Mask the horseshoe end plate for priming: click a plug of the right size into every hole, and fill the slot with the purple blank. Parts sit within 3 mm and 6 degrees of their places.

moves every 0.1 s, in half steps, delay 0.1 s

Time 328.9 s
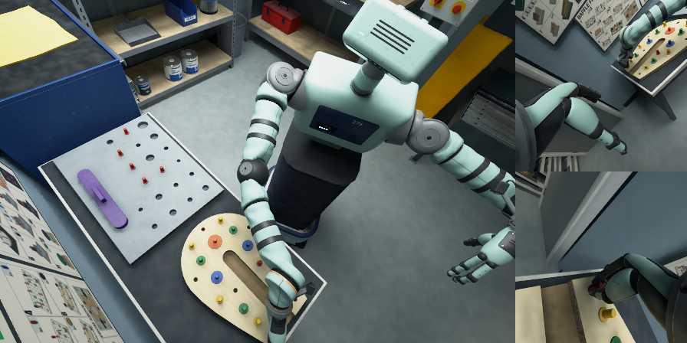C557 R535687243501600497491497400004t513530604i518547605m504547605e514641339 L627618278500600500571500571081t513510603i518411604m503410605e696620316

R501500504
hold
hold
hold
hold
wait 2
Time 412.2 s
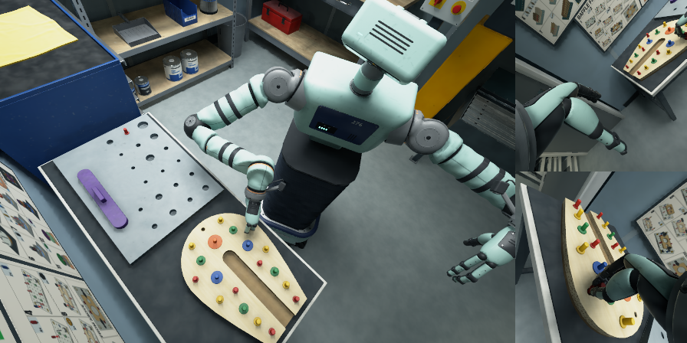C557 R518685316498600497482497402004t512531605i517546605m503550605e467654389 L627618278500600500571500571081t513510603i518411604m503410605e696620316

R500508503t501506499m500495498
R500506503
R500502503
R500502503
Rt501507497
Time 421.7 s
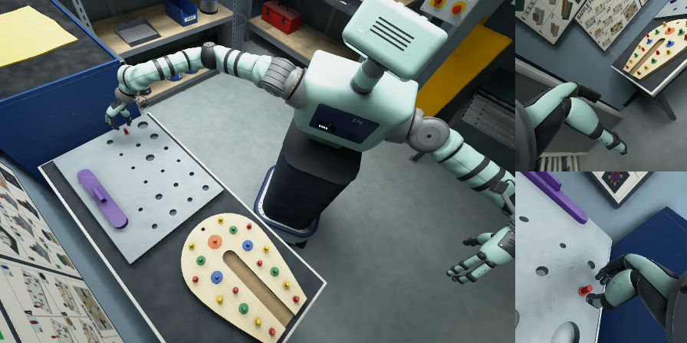C557 R391682408501600500415501447028t513519604i518559605m504559605e472632459 L627618279500600500571500571081t513510603i518411604m503410605e696620316

hold
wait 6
R502502499
R503508498
R503512498
R502516499
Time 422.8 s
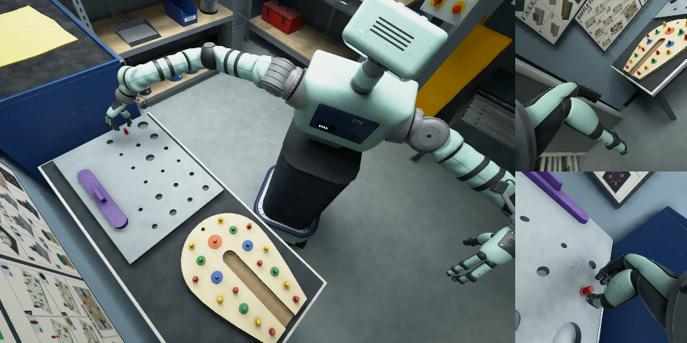C557 R391683407501600500415501447028t513519604i518559605m504559605e472632459 L627618279500600500571500571081t513510603i518411604m503410605e696620316

R503516500
R503512500
R501508502
R501504502
R503500500
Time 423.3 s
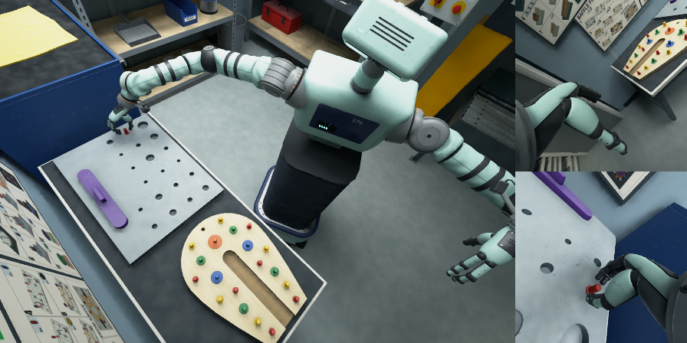C557 R391688407501600500415501447028t513519604i518559605m504559605e472635458 L627618279500600500571500571081t513510603i518411604m503410605e696620316

hold
hold
Rt500502500i500498500m500497500
Rt500504500i500496500m500495500
Ri500496500m500495500
Rt499503500i500496500m500495500
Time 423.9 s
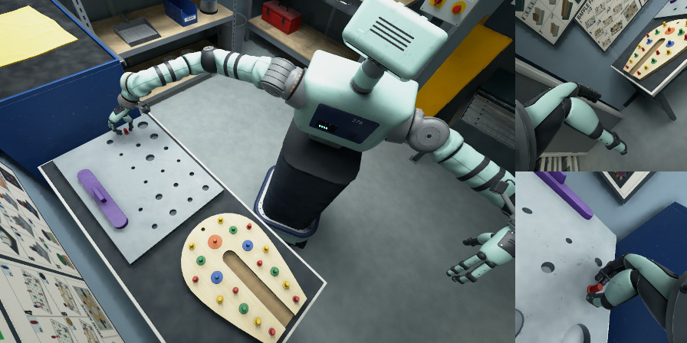C557 R391688407501600500415501447021t513522604i518556605m504555605e472635458 L627618279500600500571500571081t513510603i518411604m503410605e696620316

Rt499503500i500496500m500495500
Ri500496500m500495500
Rt500503500i500496500m500495499
Rt500503500i500496500m500495499
Rt500503500i500496500m500495500
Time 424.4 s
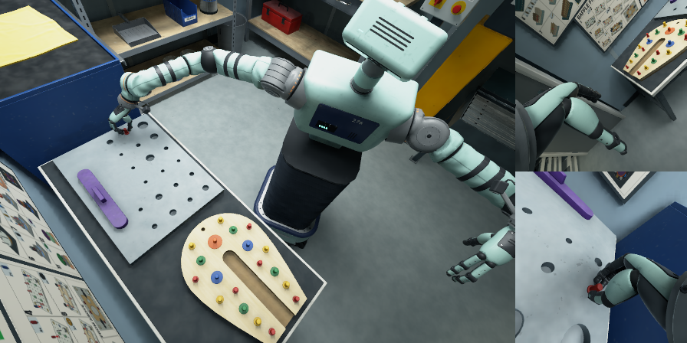C557 R391688407501600500415501447011t513525604i518551605m504548605e472635458 L627618279500600500571500571081t513510603i518411604m503410605e696620316

Rt500503500i500495500
Rt500504500i500495500m500496500
Rt500499500i500495500m500501500
Rt500502499i500499499m500499499
Rt501507498i500497498m500498499
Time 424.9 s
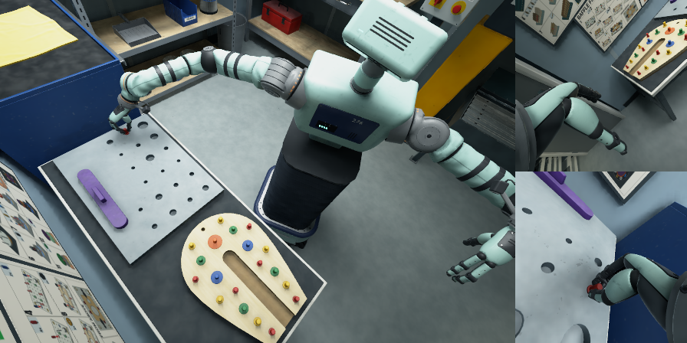C557 R391688407501600500415501447007t512526604i518546606m504546605e472635458 L627618278500600500571500571081t513510603i518411604m503410605e696620316

Rt501507498
hold
Rt500505499
hold
Ri499497499
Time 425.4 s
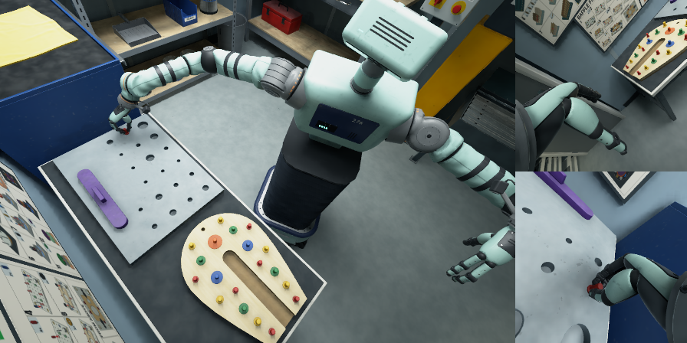C557 R391688407501600500415501447005t513528604i518546605m504545605e472635458 L627618279500600500571500571081t513510603i518411604m503410605e696620316

hold
R501490502
R500484503
R501480502
R503478500
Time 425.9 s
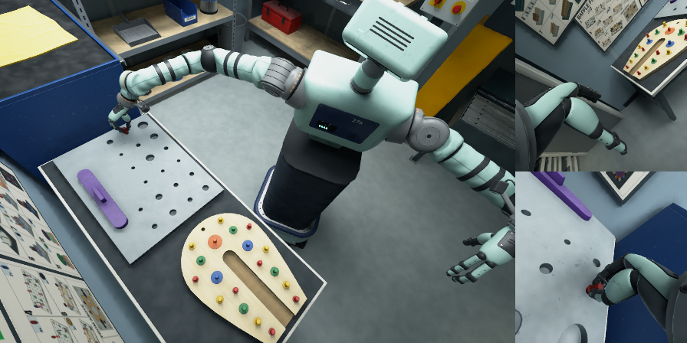C557 R391686407501600500415501447006t513528604i517547605m504545605e472634458 L627618279500600500571500571081t513510603i518411604m503410605e696620316

R503472500
R504466499
R509456493
R518448484500498500500
R534454466500492500500
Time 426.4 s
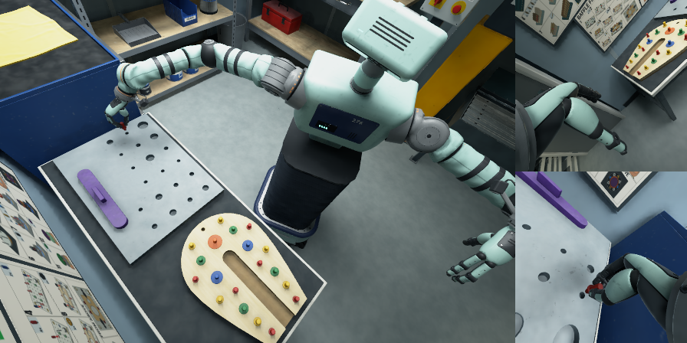C557 R392677405501600500415501447006t513528604i517547605m504545605e472630459 L627618279500600500571500571081t513510603i518411604m503410605e696620316

R548464447500490500500
R557476440500488500500t500506499i500496499m500497499
R565488436500486500500t500507498m500497498e500498500
R569494433499486498500i500495498
R570496430499486498500m500497498
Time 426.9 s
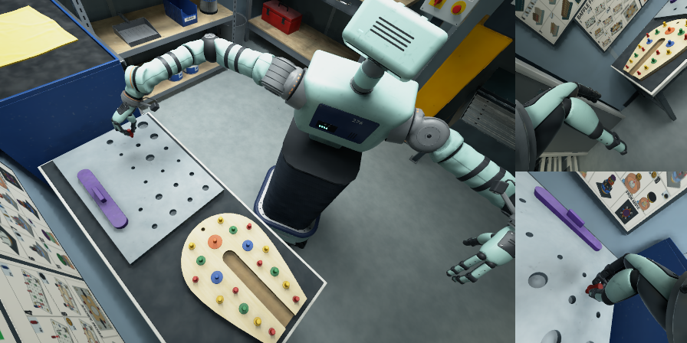C557 R407671390500600501422500438005t513528604i518546605m504545605e472625461 L627618278500600500571500571081t513510603i518411604m503410605e696620316

R569494426499486498500
R569494426499486498500i499496499
R570496427499486498500
R573498427499486498500
R574496429497486500500
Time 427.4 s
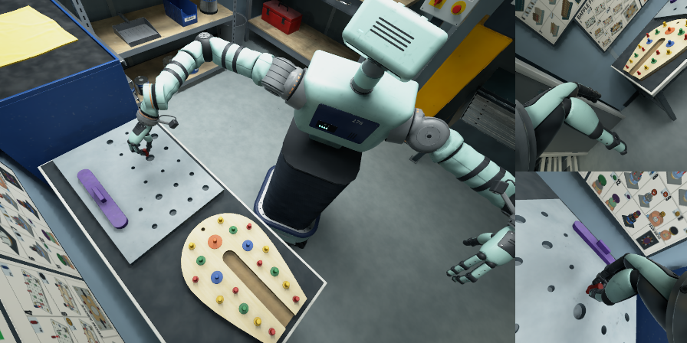C557 R426671369500600501430501428005t513528604i517546605m503545605e468622456 L627618278500600500571500571081t513510603i518411604m503410605e696620316

R572496430497484500500
R568494428500484500500
R566494425500486500500
R569494426499486498500
R571496429499486498500e484410411
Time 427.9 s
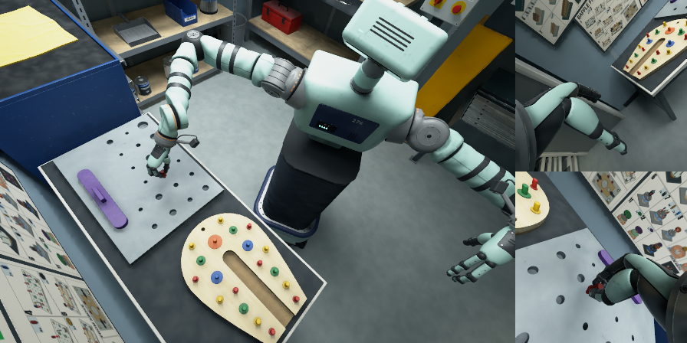C557 R445671348500600501441500419005t513528604i517546605m503545605e461614442 L627618278500600500571500571081t513510603i518411604m503410605e696620316

R558494441497488500500e507358390
R548492452497490500500e532348378
R553494454499490498500e538392386
R558496444499488498500e532440396
R565498434500486497500e532466398
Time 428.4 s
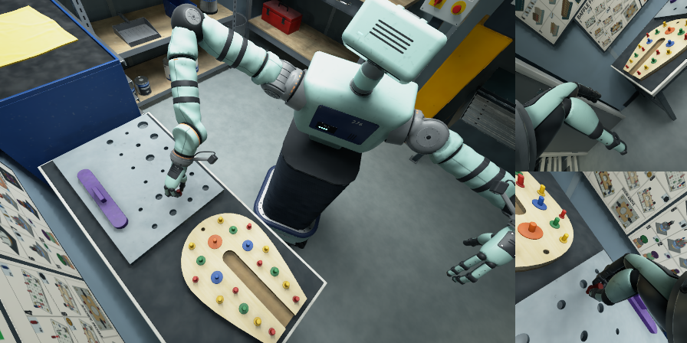C557 R460671332499600500450500414004t513528604i517546605m503545605e464583414 L627618278500600500571500571081t513510603i518411604m503410605e696620316

R566502432500486497500e526486411
R563508435500486500500e516512426
R554514442497488500500e507524441
R541524458497492500500e506528447
R524530476497494500500e505526458
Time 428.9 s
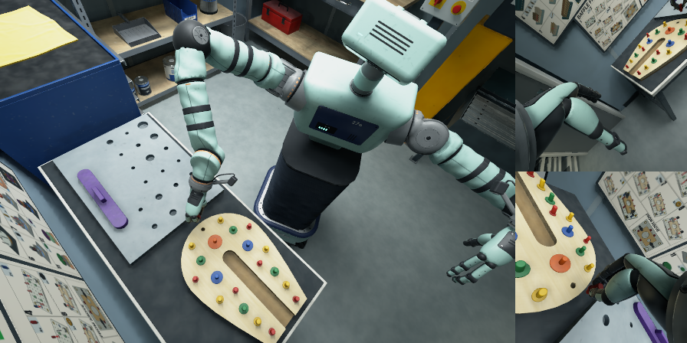C557 R477674315500600501460501408004t513528604i517546605m503545605e470581392 L627618278500600500571500571081t513510603i518411604m503410605e696620316

R510534490
R502524496
R499514498t499505498m500498499
Rt499504499i500497499
hold
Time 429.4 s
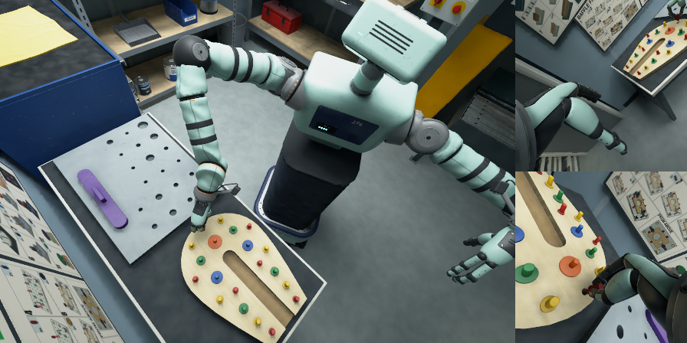C557 R479682312500600500462500407004t512528604i517546605m503545605e470586385 L627618278500600500571500571081t513510603i518411604m503410605e696620316

Ri500498499
Rm501498500
hold
hold
R498498504
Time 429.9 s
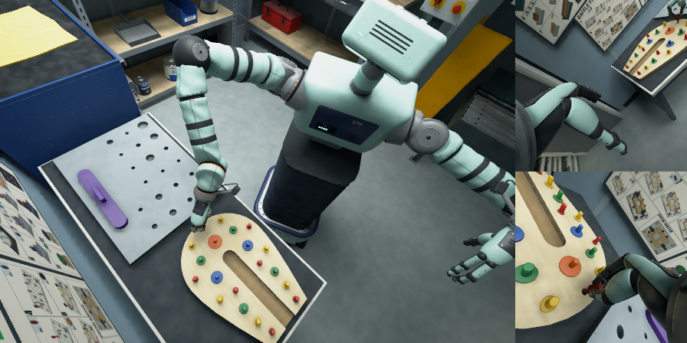C557 R479681312500600500462500407005t512528604i518546605m504545606e470587385 L627618278500600500571500571081t513510603i518411604m503410605e696620316

hold
hold
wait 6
R502498499500500503500
R503498498499500508500
R504500499
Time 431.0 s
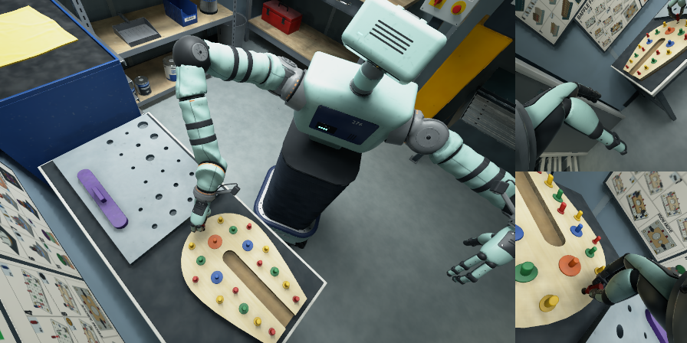C557 R479682312499600500462500407005t512528604i518546605m504545606e470587385 L627618278500600500571500571081t513510603i518411604m503410605e696620316

R503500500500500503500
R501502502
R501506502
R500510500t501504499m500497498
R500512500
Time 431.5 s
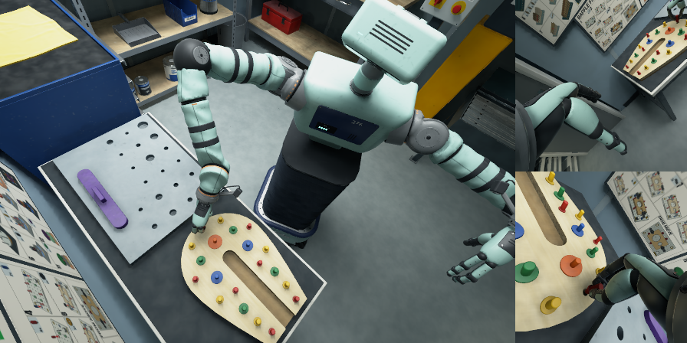C557 R479683311496600500462498407005t512528604i518546605m504545606e471588383 L627618278500600500571500571081t513510603i518411604m503410605e696620316

R500512500
R498510501
R500506503
R501504502
hold
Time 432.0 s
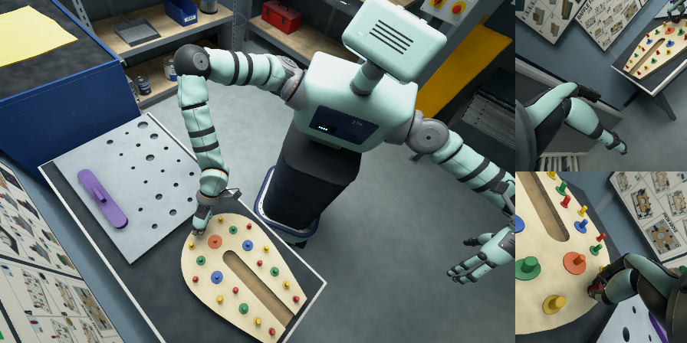C557 R479686311496600500462498408005t513528604i518546605m504545605e471590382 L627618278500600500571500571081t513510603i518411604m503410605e696620316

hold
Rt500507498
Ri500498499
Rt500508498i500497499
hold
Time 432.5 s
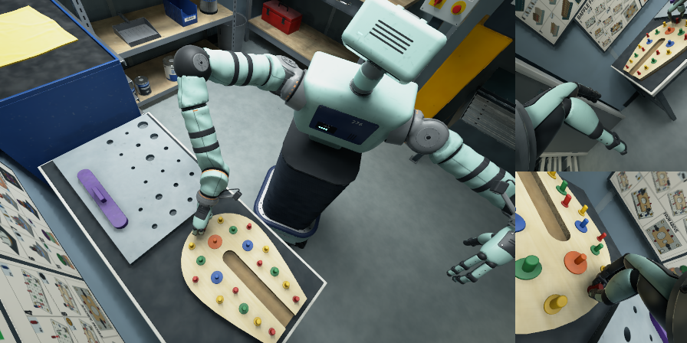C557 R479687311496600500462498407005t513527604i518545605m504544605e471590381 L627618278500600500571500571081t513510603i518411604m503410605e696620316

hold
R500500500e498510497
R500504500e498512497
R500506500e499510496
R500506500e500510497
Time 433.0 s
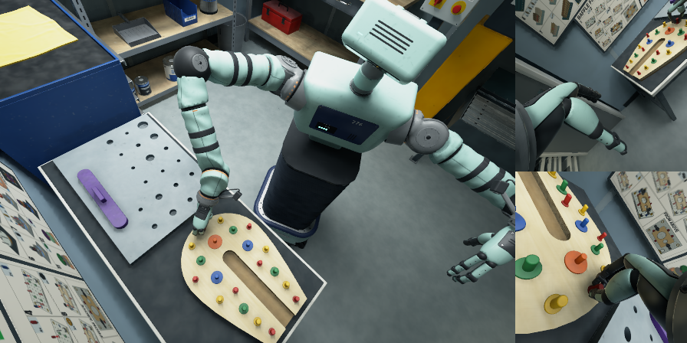C557 R479687311496600500462498407004t513527604i518545605m504544605e470591382 L627618279500600500571500571081t513510603i518411604m503410605e696620316

hold
hold
hold
hold
Ri500499500
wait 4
R500500500
R500496500
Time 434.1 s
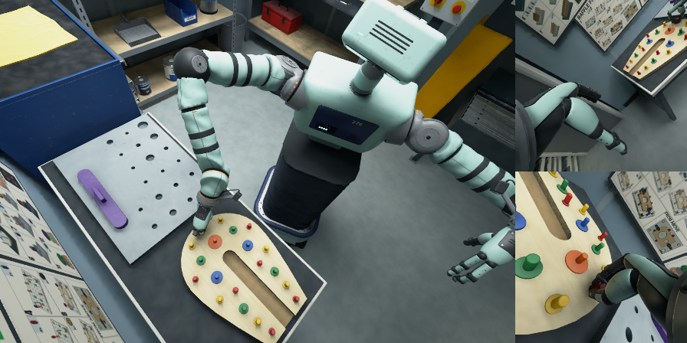C557 R479688311496600500462498407005t513527604i518545605m504544605e470592382 L627618279500600500571500571081t513510603i518411604m503410605e696620316

R500494500
hold
R501494502
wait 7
Rt500507498m500498499
Rt500503499i500499500m500499500
Rt500499500i500501500m500501500
Rt500499500i500501500m500501500
Rt500498500i500502500m500502500
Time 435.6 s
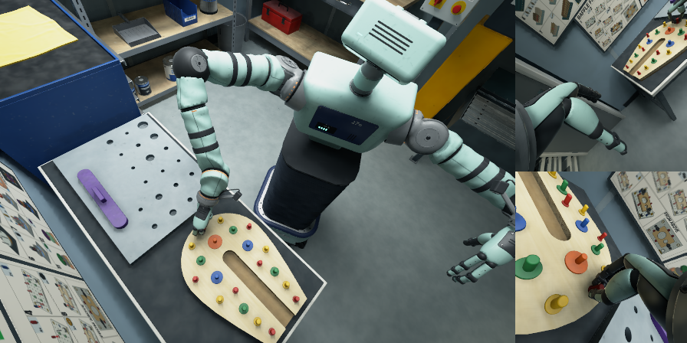C557 R479687311496600500462498407007t513526605i518545605m504546605e470591382 L627618278500600500571500571081t513510603i518411604m503410605e696620316

Rt500498500i500503500m500503500
Rt500495500i500507500m500506500
Rt500491500i500513500m500513500
Rt500493500
Rt500497500i500508500
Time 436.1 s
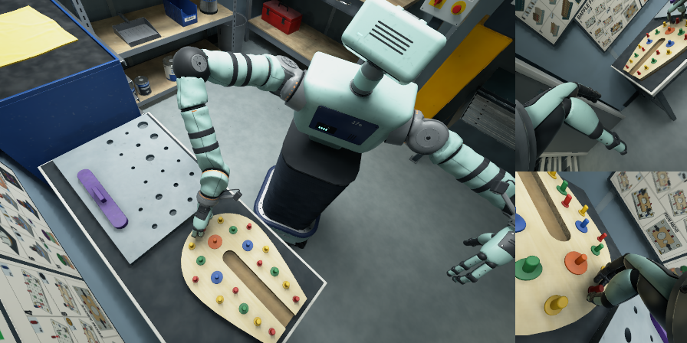C557 R479687311496600500462498407023t512519605i518555605m503555605e470591382 L627618278500600500571500571081t513510603i518411604m503410605e696620316

hold
hold
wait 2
R500490503
R500480503
R500472503
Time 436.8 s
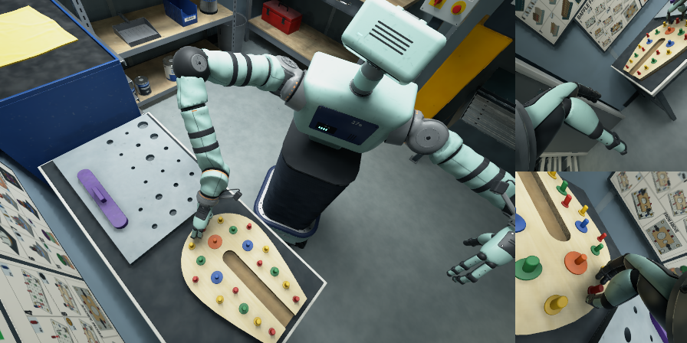C557 R479687311496600500462498407030t512518605i518560605m503560605e470591382 L627618278500600500571500571081t513510603i518411604m503410605e696620316

R500466500
R496456501
R488450504
R479456509
R470468514
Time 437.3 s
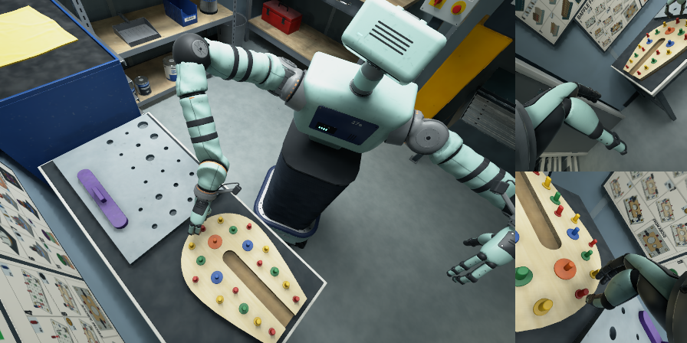C557 R478677311496600500462498407030t512518605i518560605m503560605e470585387 L627618278500600500571500571081t513510603i518411604m503410605e696620316

R472480509
R479490506
R488496504
hold
hold
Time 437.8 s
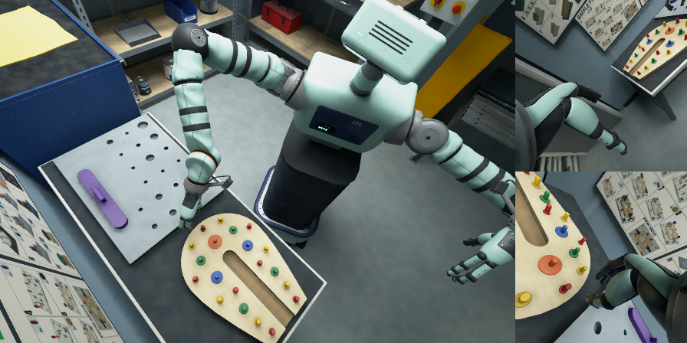C557 R472672313496600500462498407030t512518605i518560605m503560605e469583392 L627618278500600500571500571081t513510603i518411604m503410605e696620316

hold
Re494510499
Re486524508
Re483530511
Re483534511
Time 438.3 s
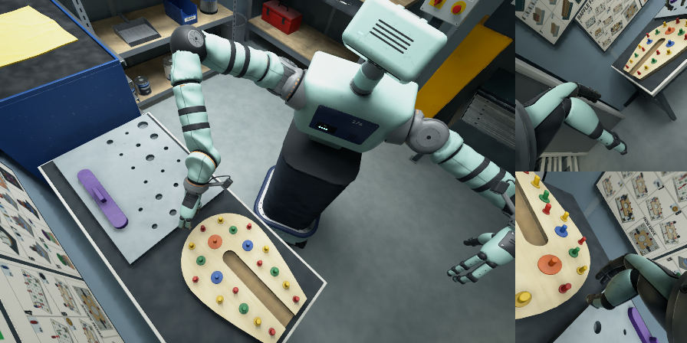C557 R472673313496600500462498407030t512518605i518560605m503560605e467585394 L627618279500600500571500571081t513510603i518411604m503410605e696620316

R500496500e486528511
Re488528507
hold
R500496503
hold
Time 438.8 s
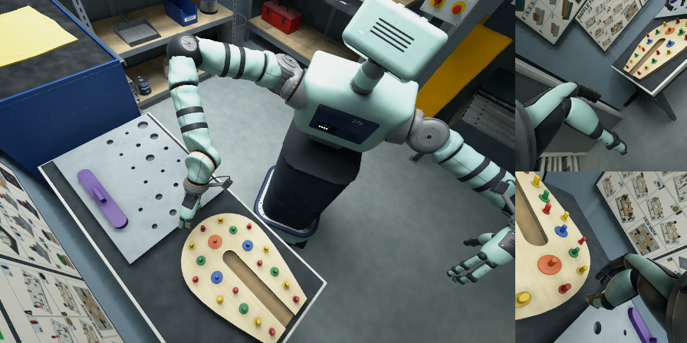C557 R472673313496600500462498407030t512518605i518560605m503560605e464592397 L627618278500600500571500571081t513510603i518411604m503410605e696620316

hold
hold
R494494502500502503500
R477486503499504506500
R454476506498506507500
R435466511497510510500e501484517
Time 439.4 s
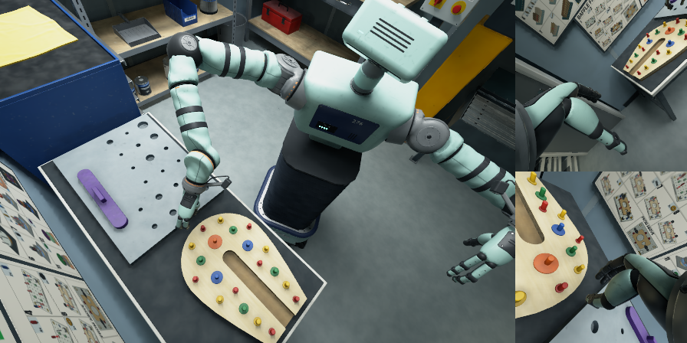C557 R468671313493600500460497408030t512518605i518560605m503560605e463591399 L627618278500600500571500571081t513510603i518411604m503410605e696620316

R414456517498514514500e502478522
R396444523498516517500e502478529
R382438534495520517500e501482537
R372434545495524517500e499488544
R368434558496526514500e497492545
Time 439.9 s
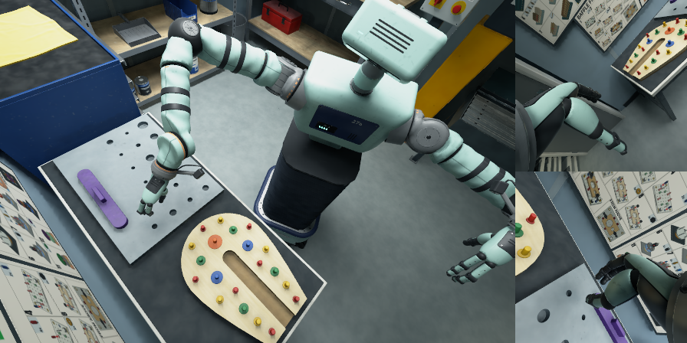C557 R443659319482598499449489414030t512518605i518560605m504560605e463587407 L627618278500600500571500571081t513510603i518411604m503410605e696620316

R369440573496528511500e497498548
R372450583495528507500e496510547
R383468587496528501500e493520543
R396488584496526498500e491528537
R412508579495522494500e491534527
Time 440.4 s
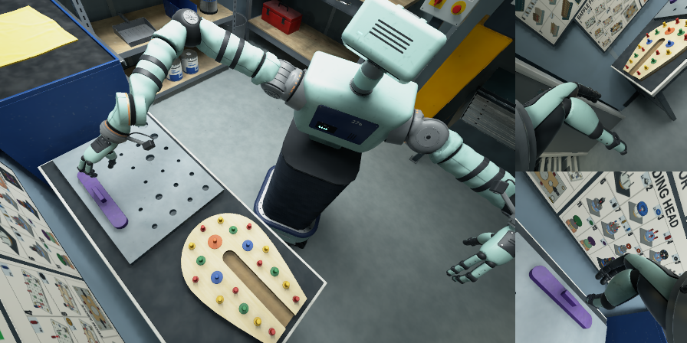C557 R405646340476597500429482432030t512518605i518560605m504560605e461592424 L627618278500600500571500571081t513510603i518411604m503410605e696620316

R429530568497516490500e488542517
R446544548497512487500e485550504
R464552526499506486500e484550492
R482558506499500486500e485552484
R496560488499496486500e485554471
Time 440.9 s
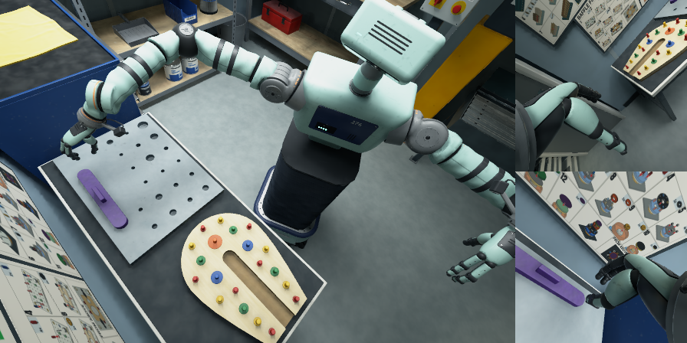C557 R389657353488599499420490441030t512518605i518560605m504560605e457605425 L627618278500600500571500571081t513510603i518411604m503410605e696620316

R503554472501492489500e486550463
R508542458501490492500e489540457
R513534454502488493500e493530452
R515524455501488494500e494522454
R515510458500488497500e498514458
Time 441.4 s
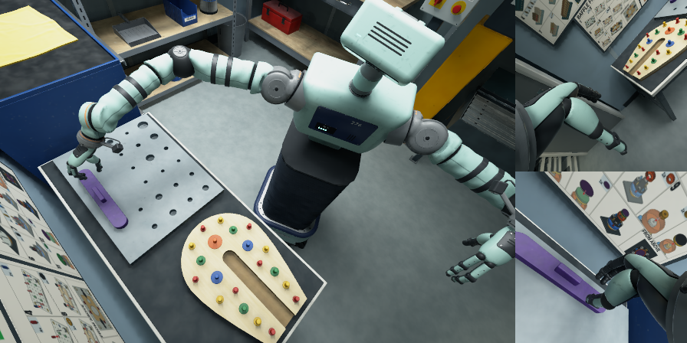C557 R391670343499600500425499434030t512518605i518560605m504560605e455614414 L627617278500600500571500571081t513510603i518411604m503410605e696620316

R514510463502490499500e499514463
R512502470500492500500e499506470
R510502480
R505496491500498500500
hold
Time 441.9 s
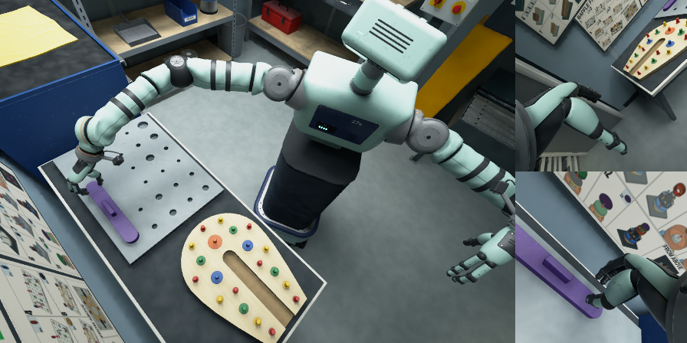C557 R394673334500600500430500429030t512518605i518560605m504560605e455616408 L627618278500600500571500571081t513510603i518411604m503410605e696620316

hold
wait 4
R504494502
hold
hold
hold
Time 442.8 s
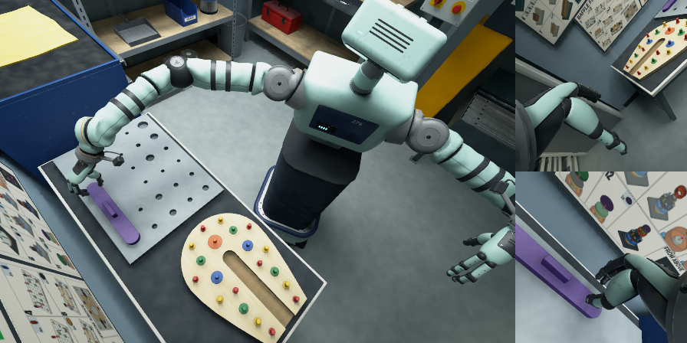C557 R394673334500600500430501428030t512518605i518560605m504560605e455615408 L627618278500600500571500571081t513510603i518411604m503410605e696620316

hold
R506496495
R514496489
R522498480
R528498471500498500500
R536500464
